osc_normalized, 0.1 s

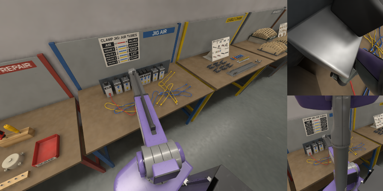R 737 -390 34, 10 35 -93, -23 -90 -37, 0, tips 16 37 103, 19 59 105, 7 32 69, -8 29 64, -17 31 57. Base. Camera 16 117 838, 51 -45 -73, -66 -75 0

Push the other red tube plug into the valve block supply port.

[0.002, -0.002, 0.001, 0.005, 0.027, 0.001, 1.00, 0.000, 0.000, 0.000, 0.000, 0.000, 0.000, 0.000, 0.000, 0.000, 0.000, 0.000, 0.000, 0.000, 0.000, 0.000, 0.000, 0.000, 0.000]
